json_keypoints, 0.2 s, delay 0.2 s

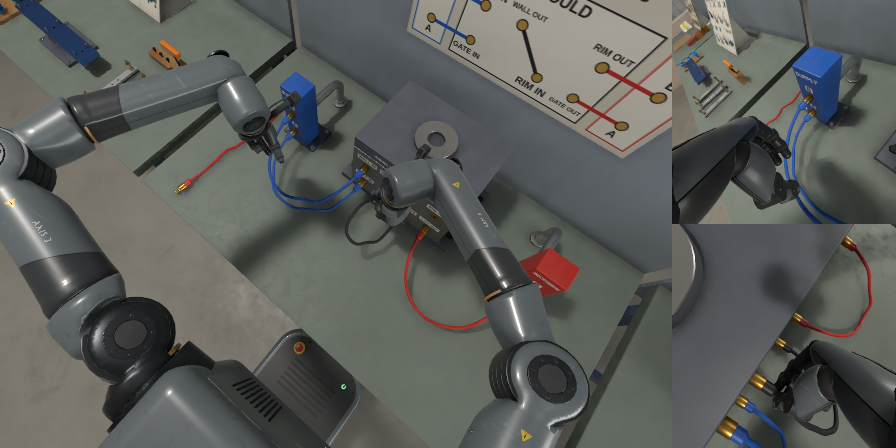R 577 136 140, 13 70 -70, -2 -71 -71, 3, tips 17 36 124, 24 56 126, 6 54 126, -13 42 57. L 496 390 191, 0 -36 -93, -27 -90 35, 31, tips 17 -23 124, 26 -70 125, 6 -71 125, -13 -41 67. Base. Camera 250 6 871, 27 21 -94, 62 -78 0
{"right": {"points": [561.4, 51.8, 223.8, 577.7, 143.8, 147.7, 577.3, 127.9, 131.7], "thumb": [16.5, 35.8, 124.1], "index": [24.3, 55.9, 125.6], "middle": [5.6, 53.8, 125.8], "ring": [-13.4, 41.7, 56.9]}, "left": {"points": [496.6, 432.7, 303.1, 489.2, 366.7, 200.0, 503.2, 412.4, 182.3], "thumb": [17.1, -22.9, 123.5], "index": [25.6, -70.1, 124.7], "middle": [5.6, -70.7, 124.8], "ring": [-13.1, -40.5, 67.1]}, "base": [0.0, 0.0, 0.000]}

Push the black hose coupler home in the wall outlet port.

{"right": {"points": [564.9, 51.5, 224.3, 583.3, 142.6, 147.7, 582.9, 128.5, 133.5], "thumb": [22.4, 76.0, 102.3], "index": [22.3, 32.8, 114.6], "middle": [5.6, 32.7, 112.8], "ring": [-13.4, 43.3, 56.2]}, "left": {"points": [500.1, 434.0, 300.6, 492.4, 368.0, 197.5, 506.2, 413.7, 179.8], "thumb": [16.9, -22.2, 123.6], "index": [25.7, -70.6, 124.7], "middle": [5.6, -70.6, 125.2], "ring": [-13.2, -40.5, 67.2]}}
